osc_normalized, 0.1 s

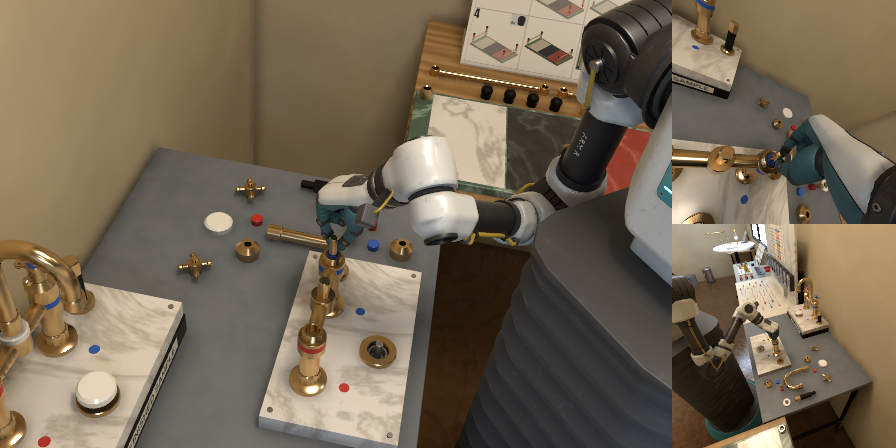R 285 -349 174, 1 -2 -100, 45 -89 3, 0, tips 14 40 123, 16 55 125, 7 45 63, -10 43 56, -22 42 51. Base. Camera 701 304 938, -39 -62 -69, -88 46 8

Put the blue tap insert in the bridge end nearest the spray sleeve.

[0.000, 0.000, 0.000, 0.000, 0.000, 0.000, 1.00, -0.001, -0.015, 0.000, -0.006, 0.017, -0.003, 0.000, 0.000, 0.000, 0.000, 0.000, 0.000, 0.000, 0.000, 0.000, 0.000, 0.000, 0.000]
